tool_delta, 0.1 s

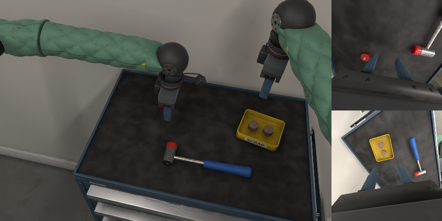R 271 592 573, 0 100 2, -46 2 -89, 52. L 12 744 615, -2 100 0, -23 0 -97, 49. Camera 817, 0 77 64, 100 0 0

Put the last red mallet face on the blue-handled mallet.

R499500500 L479463502500500500499
